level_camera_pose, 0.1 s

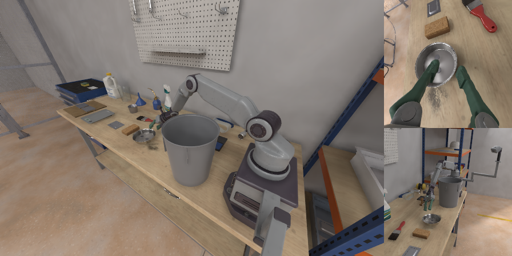R -246 471 718, -68 67 30, 70 47 53, 38. Camera 566, 0 56 83, 100 0 0
R438618429432567530570547553038

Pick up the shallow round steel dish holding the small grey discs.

R439619430
